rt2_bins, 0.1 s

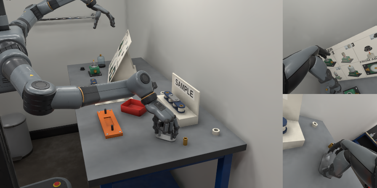R 558 -554 28, 0 0 -100, 47 -88 0, 36, tips 16 10 124, 27 81 125, 6 44 70, -13 40 62. L 592 281 321, 1 0 -100, -100 0 -1, 96, tips 17 13 122, 29 -106 123, 6 -107 125, -18 -107 121. Base. Camera 140 -1280 560, 37 84 -40, 91 -41 -2

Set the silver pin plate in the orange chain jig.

0 128 128 128 128 128 128 200 128 128 128 128 128 128 128 128 127 128 128 127 128 128 128 128 128 128 0 128 128 128 128 128 128 128 128 128 128 128 128 128 128 128
